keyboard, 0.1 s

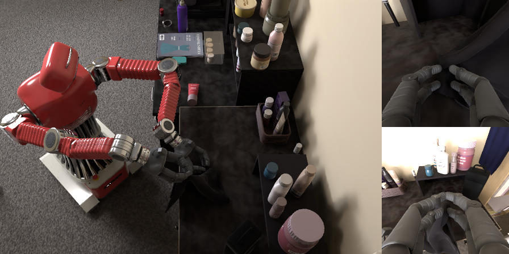R -20 1028 505, 89 44 -16, -18 0 -98, 0, tips 18 -4 146, 18 6 147, -18 8 146, -18 -9 145. L 45 1271 651, 70 54 -47, -56 0 -83, 14, tips 19 15 147, 18 -15 147, -18 -17 146, -18 19 147. Camera 1300, 0 83 56, 100 0 0

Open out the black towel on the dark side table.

L> w1 x9 thumb 0 -2 0 index 0 1 0
